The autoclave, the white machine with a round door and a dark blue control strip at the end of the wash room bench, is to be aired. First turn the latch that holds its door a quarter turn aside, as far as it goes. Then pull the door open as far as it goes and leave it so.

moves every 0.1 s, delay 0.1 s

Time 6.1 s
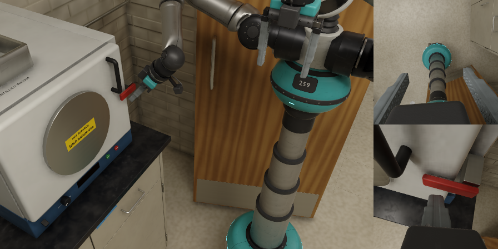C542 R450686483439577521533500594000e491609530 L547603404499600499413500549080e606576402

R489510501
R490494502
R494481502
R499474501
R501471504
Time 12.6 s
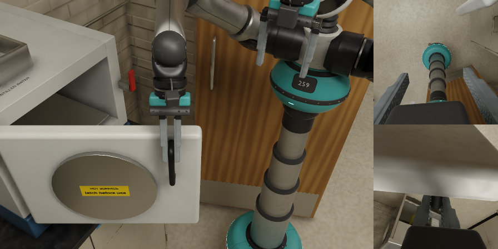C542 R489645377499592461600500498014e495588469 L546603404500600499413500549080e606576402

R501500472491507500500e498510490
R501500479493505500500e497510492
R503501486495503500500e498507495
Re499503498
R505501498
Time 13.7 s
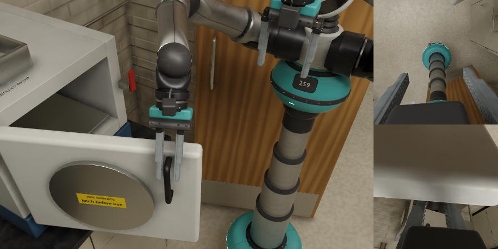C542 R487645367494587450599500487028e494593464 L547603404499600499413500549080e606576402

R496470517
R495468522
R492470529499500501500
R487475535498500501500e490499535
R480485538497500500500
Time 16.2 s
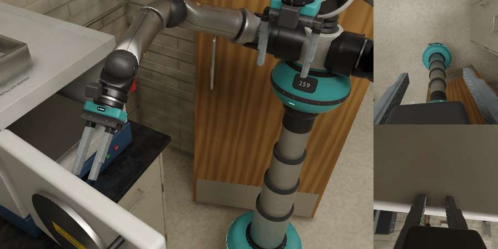C542 R444641364469561427592500461028e487602471 L547603404500600499413500549080e606576402

R483500489495505502500
R487499493496504502500
R492499495497503502500
R495500497
hold
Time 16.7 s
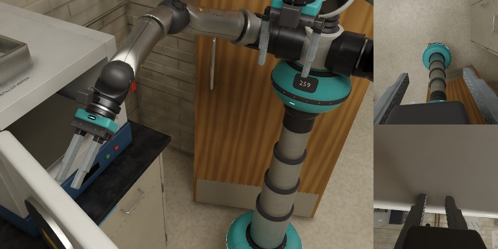C542 R438641360462555426589500454027e488604466 L548603404499600499413500549080e606576402

hold
hold
R502497507e496496511
R509493519500500500540
R516488534500500500540
R518481544500500500540
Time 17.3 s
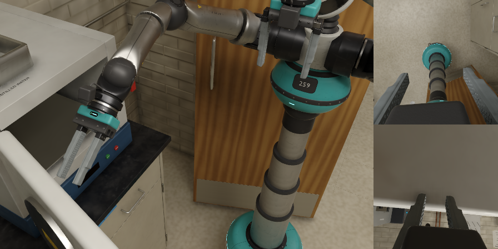C542 R439640363461555426589500454033e487601471 L547603403500600500413500549080e606576402

R516479546500500500538
R511481543
R507485533e497504537
R506490523
R504495512
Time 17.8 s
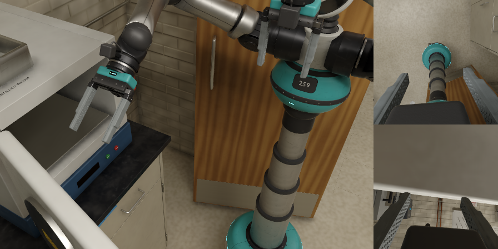C542 R446629386461554426588500453080e485596497 L547603404500600499413500549080e606576402

hold
hold
hold
hold
hold
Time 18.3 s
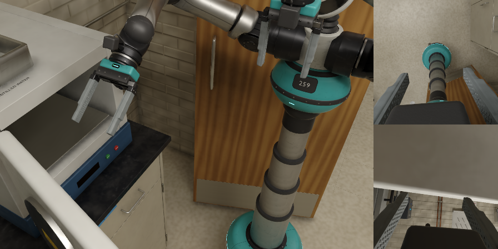C542 R447629388461554426588500453080e485597498 L547603404500600499413500549080e606576402

hold
hold
hold
hold
hold
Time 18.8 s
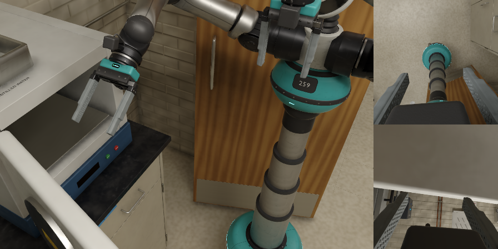C542 R447629388461554426588500453080e485597498 L547603404500600499413500549080e606576402

hold
hold
hold
hold
hold
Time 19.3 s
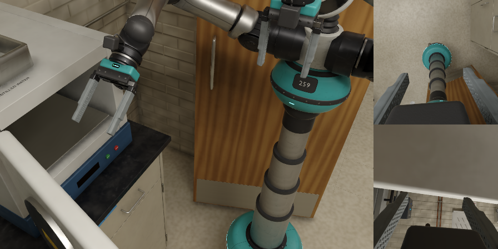C542 R447629388461554426588500453080e485597498 L547603404500600499413500549080e606576402

done
